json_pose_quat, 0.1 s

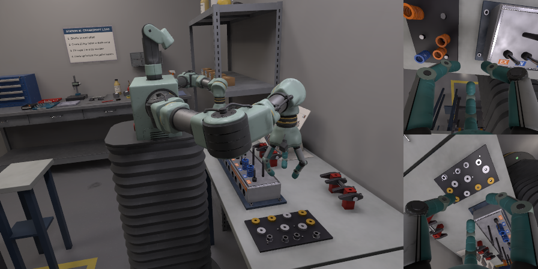R 390 -395 235, 0 0 -100, -50 87 0, 59, tips 0 -38 146, 32 19 146, -32 19 146. L 358 286 160, 0 0 -100, 58 -81 0, 41, tips 0 29 147, 25 -14 147, -24 -14 146. Base. Camera 34 -1056 625, 15 93 -34, 98 -18 -6
{"right": {"position": [0.390, -0.395, 0.235], "rotation": [0.001, -0.257, 0.966, 0.001], "gripper": 0.059, "thumb": [0.000, -0.038, 0.146], "index": [0.032, 0.019, 0.146], "middle": [-0.032, 0.019, 0.146]}, "left": {"position": [0.358, 0.286, 0.160], "rotation": [0.001, 0.952, 0.305, -0.002], "gripper": 0.041, "thumb": [0.000, 0.029, 0.147], "index": [0.025, -0.014, 0.147], "middle": [-0.024, -0.014, 0.146]}, "base": [0.000, 0.000, 0.000]}

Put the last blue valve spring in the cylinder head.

{"right": {"rotation": [0.001, -0.257, 0.966, 0.000], "index": [0.033, 0.019, 0.147]}, "left": {"position": [0.345, 0.348, 0.138], "rotation": [-0.001, 0.948, 0.319, 0.001], "middle": [-0.025, -0.014, 0.146]}}
